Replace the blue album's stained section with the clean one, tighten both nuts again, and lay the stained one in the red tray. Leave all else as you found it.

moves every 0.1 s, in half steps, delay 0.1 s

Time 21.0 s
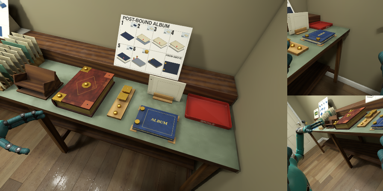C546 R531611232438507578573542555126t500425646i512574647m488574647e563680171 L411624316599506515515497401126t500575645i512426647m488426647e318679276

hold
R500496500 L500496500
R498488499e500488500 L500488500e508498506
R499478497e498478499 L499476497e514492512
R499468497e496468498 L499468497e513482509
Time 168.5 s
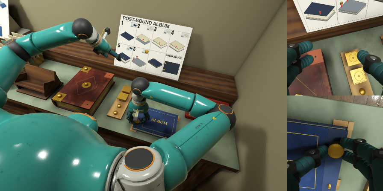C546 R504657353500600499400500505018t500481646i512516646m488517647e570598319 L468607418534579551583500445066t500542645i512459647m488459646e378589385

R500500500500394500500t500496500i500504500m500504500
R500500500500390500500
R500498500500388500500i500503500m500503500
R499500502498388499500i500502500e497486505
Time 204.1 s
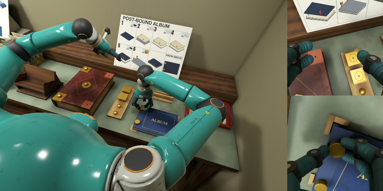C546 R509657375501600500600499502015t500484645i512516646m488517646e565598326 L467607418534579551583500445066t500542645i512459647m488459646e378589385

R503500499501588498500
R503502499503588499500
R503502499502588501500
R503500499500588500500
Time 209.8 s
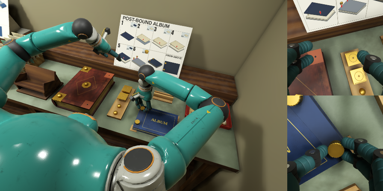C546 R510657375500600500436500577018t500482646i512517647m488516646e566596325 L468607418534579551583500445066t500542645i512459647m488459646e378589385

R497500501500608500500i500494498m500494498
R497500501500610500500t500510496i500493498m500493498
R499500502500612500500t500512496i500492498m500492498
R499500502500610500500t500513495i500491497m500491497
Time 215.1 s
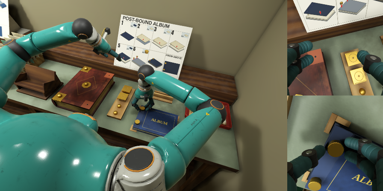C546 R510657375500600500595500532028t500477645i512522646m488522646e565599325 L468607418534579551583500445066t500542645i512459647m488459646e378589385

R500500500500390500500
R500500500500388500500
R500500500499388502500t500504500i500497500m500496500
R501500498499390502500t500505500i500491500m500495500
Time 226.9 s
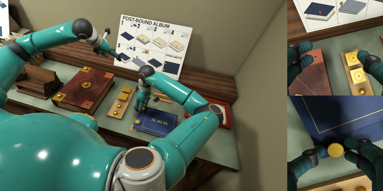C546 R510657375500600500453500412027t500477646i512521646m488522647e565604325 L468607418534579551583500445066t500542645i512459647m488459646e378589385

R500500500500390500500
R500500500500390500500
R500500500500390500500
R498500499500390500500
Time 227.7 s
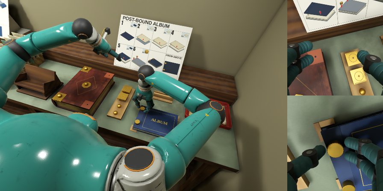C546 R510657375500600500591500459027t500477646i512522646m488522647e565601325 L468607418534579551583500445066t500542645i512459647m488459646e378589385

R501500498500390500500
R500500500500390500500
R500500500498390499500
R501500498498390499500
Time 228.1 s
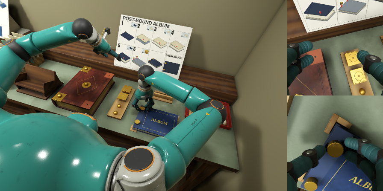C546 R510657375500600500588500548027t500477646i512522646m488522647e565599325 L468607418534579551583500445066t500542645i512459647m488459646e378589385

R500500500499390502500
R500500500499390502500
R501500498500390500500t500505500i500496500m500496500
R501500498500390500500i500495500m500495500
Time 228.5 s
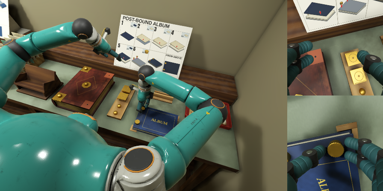C546 R510657375500600500535500594027t500477646i512522646m488522647e566598325 L468607418534579551583500445066t500542645i512459647m488459646e378589385

R502500501500390500500t500505500
R502500501499390502500t500505500i500495500m500495500
R500500500499396502500t500501500i500495500m500495500
R500500500500434500500t500504498i500498499m500498499
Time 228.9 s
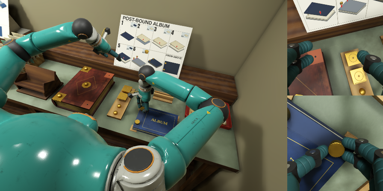C546 R510657375499600500455500589018t500482646i512518647m488517647e566597325 L468607418534579551583500445066t500542645i512459647m488459646e378589385

R500500500500480500500t500510496i500494497m500494497
R500500500500536500500t500515494i500490496m500491496
R498498499500580500500t500512495i500492497m500493497
R498498499501600498500m500492498
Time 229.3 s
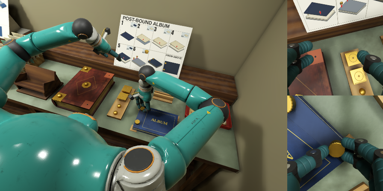C546 R510658375500600500464500593016t500483645i512517646m488516646e566597325 L468607418534579551583500445066t500542645i512459647m488459646e378589385

R497500501500604500500t500511496
R499498502500604500500t500512495i500490497m500491497e499498502
R499498502500604500500t500514494i500489496m500490496
R499500502500604500500t500516494i500488496m500489496
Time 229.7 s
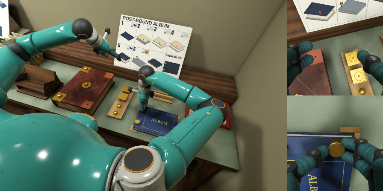C546 R510658375500600500539500592016t500483645i512516646m488516646e566598325 L468607418534579551583500445066t500542645i512459647m488459646e378589385

R499500502500604500500
R500498500501604498500m500489496
R500498500501604498500
R502500501500602500500
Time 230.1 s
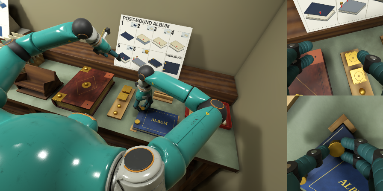C546 R510658375500600500588500547015t500484645i512516646m488515646e566599325 L468607418534579551583500445066t500542645i512459647m488459646e378589385

R502500501500602500500
R502500501500604500500
R502500501500602500500
R503500499500586500500
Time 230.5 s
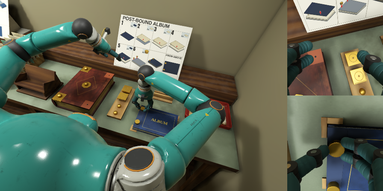C546 R510658375500600500596500472015t500483646i512516646m488515646e565601325 L467607418534579551583500445066t500542645i512459647m488459646e378589385

R503500499498568499500e500496500
R503500499498550499500
R501500498501532498500
R501500498501516498500
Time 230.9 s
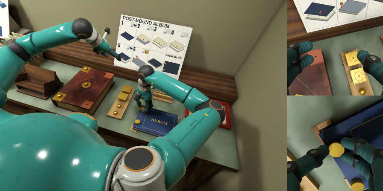C546 R510658376500600499574500432015t500483646i512516646m488515646e565601325 L467607418534579551583500445066t500542645i512459647m488459646e378589385

hold
hold
hold
R504500497500544500500t500518491i500487495m500488495
R503500499500586500500t500520490i500485494m500486494
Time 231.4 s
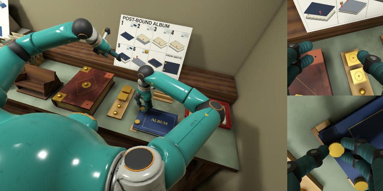C546 R510658376500600500570500429015t500483646i512516646m488515646e565601325 L467607418534579551583500445066t500542645i512459647m488459646e378589385

R503500499500584500500t500521490
R503498499500564500500
R502498496500546500500
R502500496498532499500
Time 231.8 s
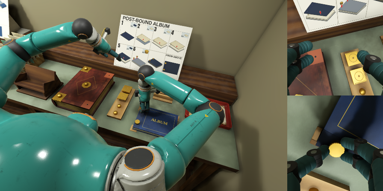C546 R510658376500600500518500402015t500484645i512516646m488515646e565602325 L467607418534579551583500445066t500542645i512459647m488459646e378589385

R502500496498518499500
hold
Ri500486495m500487495
hold
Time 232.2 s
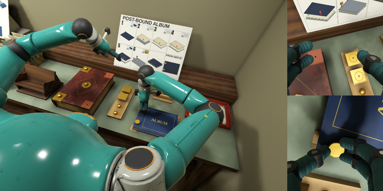C546 R510658376500600499506499400012t500485645i512515646m488513645e565603325 L467607418534579551583500445066t500542645i512459647m488459646e378589385

R503500499500504500500t500520490i500485494
R504500497500526500500
R504500497500550500500
R504500497500558500500
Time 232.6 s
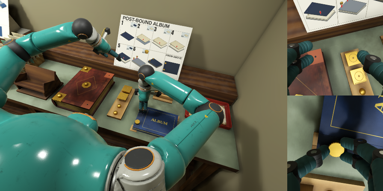C546 R510658376500600500493500400014t500484645i512515646m488514646e565603325 L467607418534579551583500445066t500542645i512459647m488459646e378589385

R502500496500556500500
R502500496500546500500
R499500497498532499500t500522490i500487494m500484493
R498500499498516499500
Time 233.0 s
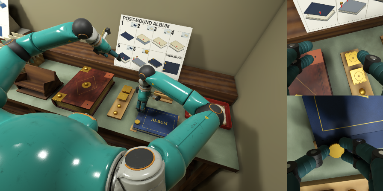C546 R510658376500600500457500410014t500484645i512514646m488516646e565604325 L468607418534579551583500445066t500542645i512459647m488459646e378589385

R498500499500506500500
hold
hold
R498500499500502500500t500516493i500491496m500487495
R498500499500496500500t500506498i500497499m500495499
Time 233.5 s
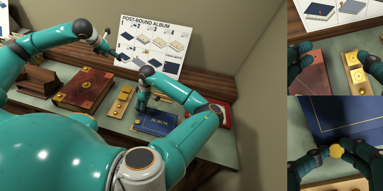C546 R510658376500600500452500412014t500484645i512514646m488516646e565604325 L468607418534579551583500445066t500542645i512459647m488459646e378589385

R498500499500464500500t500499500i500501500m500501500
R498500499500428500500t500498500i500502500m500502500
R498500499500410500500t500497500i500503500m500503500
R498500499500406500500t500497500i500504500m500504500
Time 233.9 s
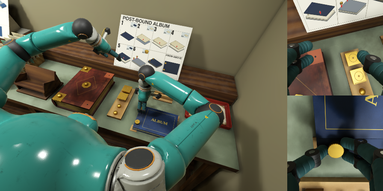C546 R510658375500600500495500400020t500480646i512517646m488518646e565603325 L468607418534579551583500445066t500542645i512459647m488459646e378589385

R500500500500406500500
R500500500500406500500t500498499
R499500502500406500500t500499500i500502500
R499500502500406500500t500505500i500497501m500496500
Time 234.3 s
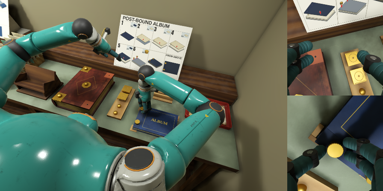C546 R510658375500600500561500421026t500478645i512520646m488521647e565602325 L468607418534579551583500445066t500542645i512459647m488459646e378589385

R500500500500406500500t500504500m500495500
R501500498500406500500t500505500i500496500m500495500
R501500498500406500500t500505500i500494500m500495500
R500500500500412500500t500503499i500497499m500498499
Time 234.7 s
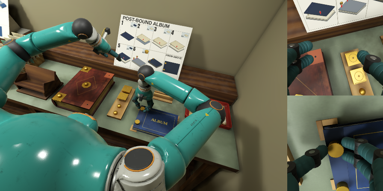C546 R510658375500600500595500470018t500481646i512517647m488517647e565600325 L468607418534579551583500445066t500542645i512459647m488459646e378589385

R500500500500446500500t500509497i500493498m500493498
R500500500500480500500t500514494i500489496m500490496
Rt500515493i500488495m500488495
Rt500516493
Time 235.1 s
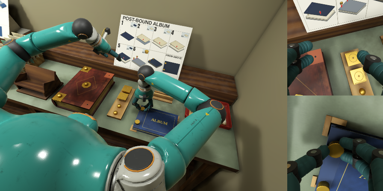C546 R510658375500600500600500503014t500484645i512514646m488515646e565600325 L468607418534579551583500445066t500542645i512459647m488459646e378589385

Rm500488496
hold
R500500500500504500500t500518492i500486495m500486495
R500500500500528500500t500522490i500483493m500482493
R502500501500552500500t500522489m500482492
R503500499500550500500t500523489
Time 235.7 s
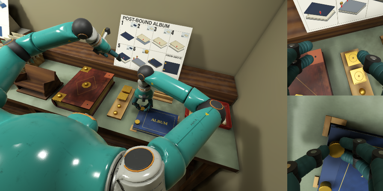C546 R510658375500600500599500489014t500484645i512514646m488515646e565600325 L468607418534579551583500445066t500542645i512459647m488459646e378589385

R503500499500534500500
R501500498500518500500
hold
hold
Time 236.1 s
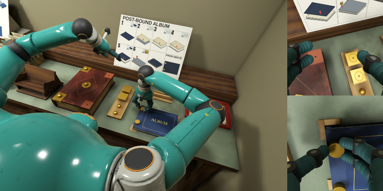C546 R510658376500600500595500468014t500484645i512514646m488515646e565601325 L467607418534579551583500445066t500542645i512459647m488459646e378589385

Rt500517493i500487495m500486495
Rt500506498i500496499m500495499
Rt500499500i500501500m500501500
Rt500498500i500502500m500502500
R501500498t500497500i500503500m500503500
Rt500497500i500504500m500504500
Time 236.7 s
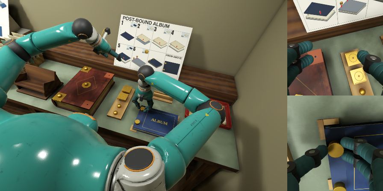C546 R510658375500600500595500468019t500481646i512517647m488517647e565601325 L468607418534579551583500445066t500542645i512459647m488459646e378589385

Rt500493500i500509500m500508500
Rt500493500
Rt500496500i500506500m500505500
Ri500502500
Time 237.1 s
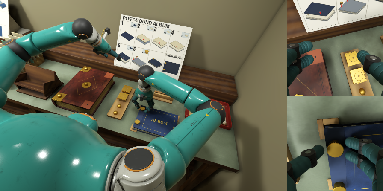C546 R510658375500600500595500468034t500473646i512525647m488524647e565601325 L468607418534579551583500445066t500542645i512459647m488459646e378589385

hold
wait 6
R500480500t500498500i500502500m500502500
R504460500t500497500i500504500m500504500
R520444497509500496500t500494500i500506500m500506500
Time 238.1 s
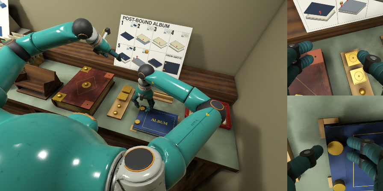C546 R510655375500600500595500468036t500473646i512526647m488526647e565600325 L468607418534579551583500445066t500542645i512459647m488459646e378589385

R539440491520500492500t500497500i500503500m500503500
R558438485530500491500t500493500i500507500m500507500
R570446482533500488500t500497500i500503500m500503500
R575450481536500487500t500492500i500508500m500508500
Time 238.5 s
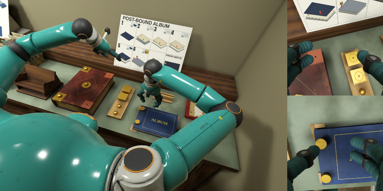C546 R520642373506598517595500468047t500467646i512531647m488531647e572592318 L468607418534579551583500445066t500542645i512459647m488459646e378589385

R575450483537500485500t500497500i500503500m500503500
R568452482534500486500t500492500i500508500m500508500
R560458484531500489500t500497500i500503500m500503500e528460411
R548468489524500492500t500494500i500507500m500507500
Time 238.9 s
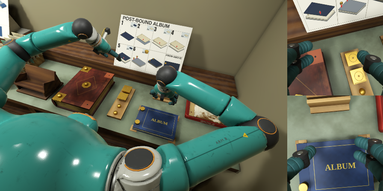C546 R535631370515589542595499468060t500461646i512538647m488537647e582584299 L468607418534579551583500445066t500542645i512459647m488459646e378589385

R533478493516500495500
R518488496508500497500
hold
hold
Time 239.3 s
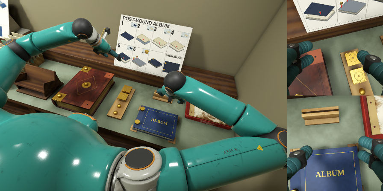C546 R542627369518584551595500467069t500457646i512543647m488542647e584579287 L468607418534579551583500445066t500542645i512459647m488459646e378589385

hold
hold
hold
hold
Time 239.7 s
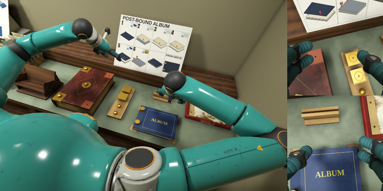C546 R542627369518584551595499467069t500457646i512543647m488543647e584579287 L468607418534579551583500445066t500542645i512459647m488459646e378589385

hold
hold
hold
hold
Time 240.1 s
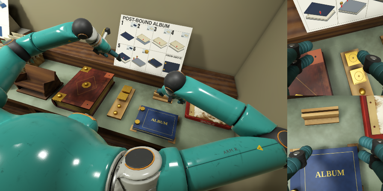C546 R542627369518584551595499467069t500457646i512543647m488543647e584579287 L468607418534579551583500445066t500542645i512459647m488459646e378589385

done
